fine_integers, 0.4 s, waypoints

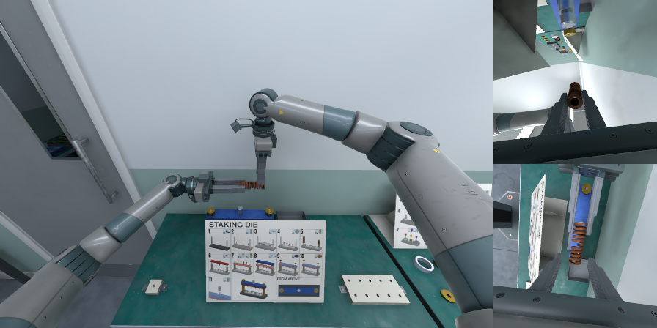R 644 -56 1176, 0 0 -100, 100 -1 0, 56. L 647 12 1128, 0 -100 0, 100 0 -1, 30. Base. Camera 147 0 1554, 84 -1 -55, -1 -100 0
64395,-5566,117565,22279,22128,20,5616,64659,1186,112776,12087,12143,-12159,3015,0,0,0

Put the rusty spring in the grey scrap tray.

64375,-5488,117557,22278,22127,20,5616,64650,186,112776,12044,12145,-12150,2274,-10,-2,0
